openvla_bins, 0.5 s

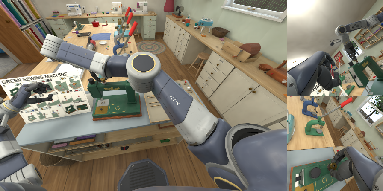R -231 -96 540, 0 64 77, 59 -62 52, 20, tips 14 26 124, 24 61 126, 6 62 126, -10 43 56, -22 42 51. L -451 -21 476, 68 -20 70, -29 81 51, 12, tips 17 -28 106, 17 -66 108, 6 -43 74, -10 -40 66, -21 -39 59. Base. Head -11 50. Camera 625, 0 -64 -76

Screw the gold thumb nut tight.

128 129 128 128 128 128 97 128 123 128 128 136 128 128 136 128 129 126 132 128 127 131 128 128 128 128 128 128 31 128 128 128 128 128 128 128 128 128 128 128 128 128 128 128 128 128 128 128 128
